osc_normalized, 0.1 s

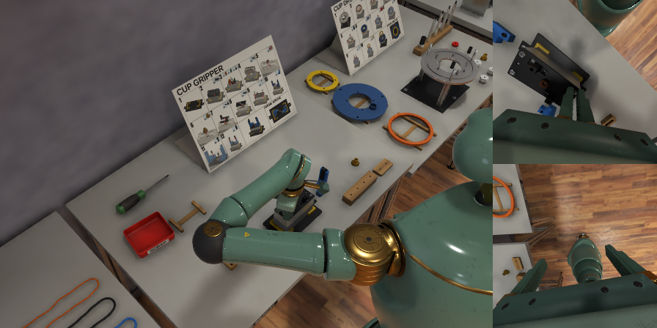R 330 -359 233, -1 0 -100, -77 -64 0, 110. L 356 299 99, 0 0 -100, -83 55 0, 8. Base. Camera -325 598 1184, 62 -17 -76, -26 -97 0

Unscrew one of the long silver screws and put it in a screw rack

[0.000, 0.000, 0.000, 0.000, 0.000, 0.000, -1.00, 0.000, 0.000, 0.000, 0.001, 0.001, 0.341, 1.00, 0.000, 0.000, 0.000]
